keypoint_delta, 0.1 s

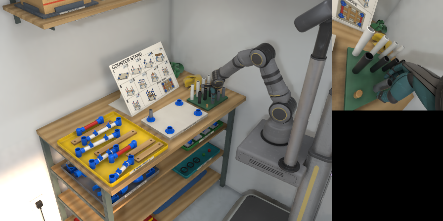R 264 1039 1651, 0 100 0, 10 0 99, 33, tips 13 16 104, 18 62 105, 4 62 105. Base. Camera 1097, 0 57 82, 100 0 0

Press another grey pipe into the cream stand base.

R501500501500500505499500493t500505500i499497500m500497500
